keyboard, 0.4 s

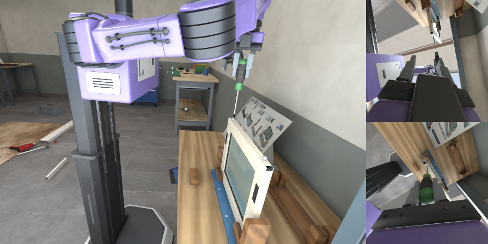R 198 58 617, -1 100 0, 93 1 -37, 30. L 228 58 875, -23 52 -82, 84 -33 -44, 55. Base. Camera 496, 2 37 93, 100 -5 0

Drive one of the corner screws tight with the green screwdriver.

R> d1 f4 w1 e35 x30
